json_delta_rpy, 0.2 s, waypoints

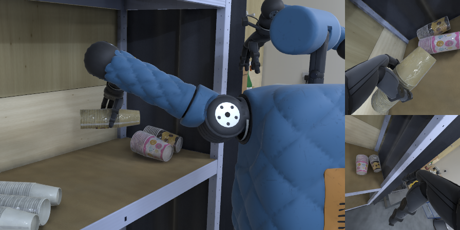R 467 24 380, 0 0 -100, 100 0 0, 96, tips 17 -13 122, 29 106 123, 6 107 125, -18 107 121. L 576 495 181, 5 23 -97, -100 2 -5, 59, tips 17 -7 124, 27 -81 124, 6 -83 124, -16 -85 121. Camera -827 560 481, 96 -20 -19, -20 -98 3

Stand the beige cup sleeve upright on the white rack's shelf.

{"right": {"position": {"x": 2.3, "y": 1.8, "z": 8.0}, "rotation": {"roll": -0.1, "pitch": 0.1, "yaw": 0.0}}, "left": {"position": {"x": -0.2, "y": 0.2, "z": 8.0}, "rotation": {"roll": 0.2, "pitch": 0.5, "yaw": 0.0}, "grip": 0.47, "thumb": {"thumb_x": 1.4, "thumb_y": -29.4, "thumb_z": -3.9}, "index": {"index_x": -0.9, "index_y": 17.9, "index_z": -2.8}, "middle": {"middle_x": 0.0, "middle_y": 9.9, "middle_z": -1.9}, "ring": {"ring_x": -0.1, "ring_y": 3.8, "ring_z": -0.1}}}
